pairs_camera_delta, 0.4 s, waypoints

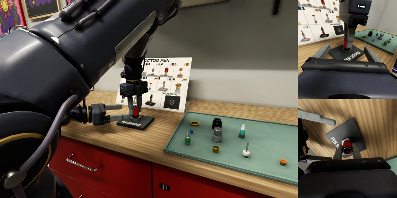R -58 48 645, 2 96 28, 76 -20 62, 29. L -108 51 625, 92 -4 39, 39 26 -89, 110. Base. Camera 288, -3 -96 -29

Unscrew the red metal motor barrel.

R: position x=+0 y=+1 z=+0 rotation rx=-0.3 ry=-12.2 rz=-3.6 grip=-29 | L: position x=+0 y=+0 z=+0 rotation rx=+0.1 ry=+0.0 rz=-0.1 | base forward=+0 left=+0 turn_left=+0.0
